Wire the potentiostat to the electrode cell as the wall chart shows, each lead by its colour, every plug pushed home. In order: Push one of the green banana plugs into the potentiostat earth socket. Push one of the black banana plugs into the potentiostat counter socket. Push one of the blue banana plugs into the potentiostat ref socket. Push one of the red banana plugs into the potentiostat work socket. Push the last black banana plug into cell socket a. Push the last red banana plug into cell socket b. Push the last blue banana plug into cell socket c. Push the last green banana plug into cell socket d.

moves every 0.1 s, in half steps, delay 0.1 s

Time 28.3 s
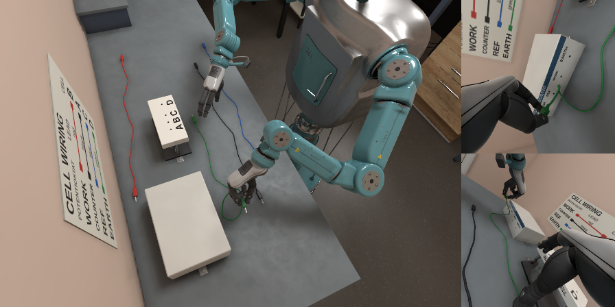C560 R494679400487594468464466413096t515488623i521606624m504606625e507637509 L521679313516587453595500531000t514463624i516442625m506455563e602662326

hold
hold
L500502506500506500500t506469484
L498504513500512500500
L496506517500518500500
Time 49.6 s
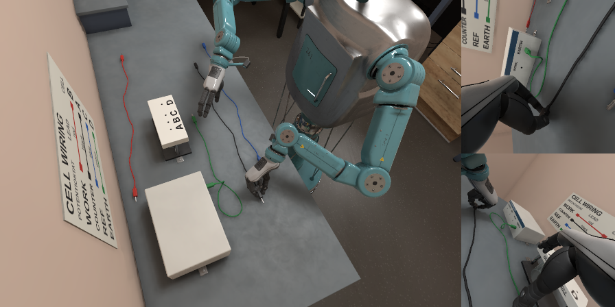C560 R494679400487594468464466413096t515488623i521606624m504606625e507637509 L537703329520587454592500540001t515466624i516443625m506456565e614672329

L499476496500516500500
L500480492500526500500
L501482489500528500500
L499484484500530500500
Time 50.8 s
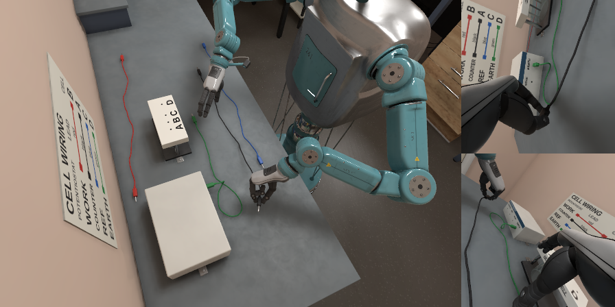C560 R494679400487594468464466413096t515488623i521606624m504606625e507637509 L534692318495587451599499488001t515465624i516443625m506455563e630654317

L494496467501528501500t502486495i502514494
L494496467501528501500i502513495
L494498470500530500500t502484494i503515494
L493500471500530500500t502486495i503514495
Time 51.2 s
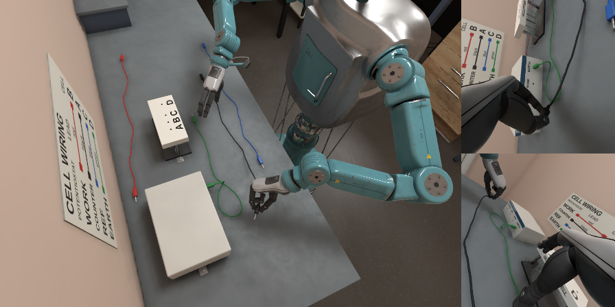C560 R494679400487594468464466413096t515488623i521606624m504606625e507637509 L533691312484587454594500467001t516465624i516443625m506455563e634648314

L493502474500530500500t502483494i503517493
L491502476500530500500t502486496i502514495
L491506476500530500500
L490508477500528500500
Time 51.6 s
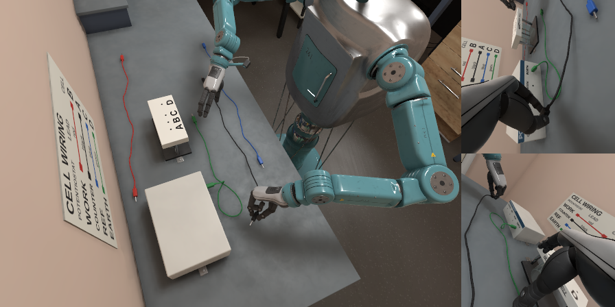C560 R494679400487594468464466413096t515488623i521606624m504606625e507637509 L531691306475587459585500447001t516465624i516443625m506455563e633645314

L491510476500528500500t502485494i502516493
L488510475500530500500t501487495i501515494
L490514477500530500500
L488514478500530500500t502485495i502516494
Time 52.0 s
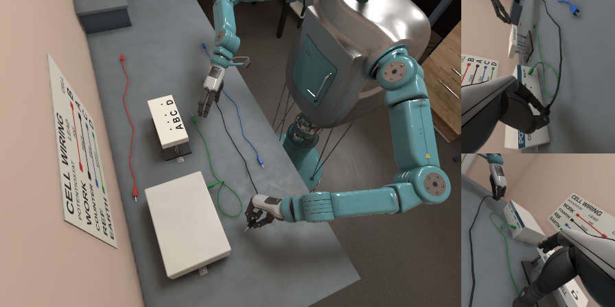C560 R494679400486594468464466413096t515488623i521606624m504606625e507637509 L528693301466587465572500431001t516465624i517443625m506455563e629647314

L485514478499528499500t502486495i503514495
L484514479499528499500i502514495
L484514482500526500500
L482510484499522501500
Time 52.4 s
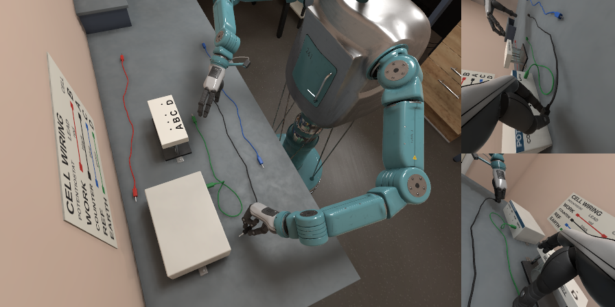C560 R494679400486594469464466413096t515488623i521606624m504606625e507637509 L525696297460588473556500417001t516465624i516443625m506455563e620651316

L482508486497518500500
L481508491499516499500
L482506492500514500500
L486502494500510500500
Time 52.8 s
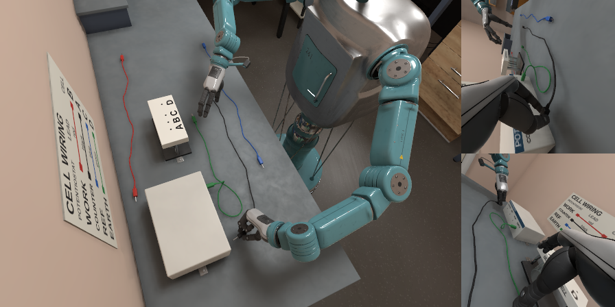C560 R494679400486594469464466413096t515488623i521606624m504606625e507637509 L521698294456587479543500410001t517465623i516442625m506455563e610652318

L493500498t500487496
hold
hold
hold
